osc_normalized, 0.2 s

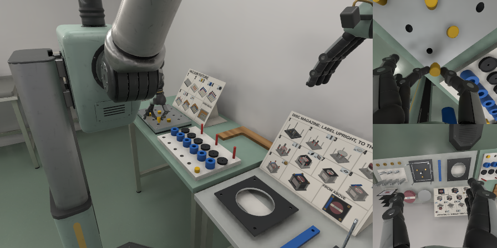R 402 -537 499, 0 0 -100, 0 100 0, 126, tips 0 -75 145, 23 74 147, 0 74 147, -23 74 147. L 392 382 70, 0 0 -100, 71 -71 -1, 18, tips 0 19 144, 23 -78 145, 0 -17 146, -23 -79 145. Base. Camera -68 -729 622, 45 77 -45, 87 -50 1

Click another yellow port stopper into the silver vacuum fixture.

[0.000, 0.000, 0.000, 0.000, 0.000, 0.000, -1.00, 0.000, 0.000, 0.000, 0.000, 0.000, 0.000, 0.000, 0.000, 0.000, 0.000, 0.000, 0.000, 0.020, 0.275, -0.006, 0.000, 0.000, 0.000, 0.94, 0.000, 0.000, 0.000, 0.000, 0.000, 0.000, 0.000, 0.000, 0.000, 0.000, 0.000, 0.000, 0.000, 0.000, 0.000]
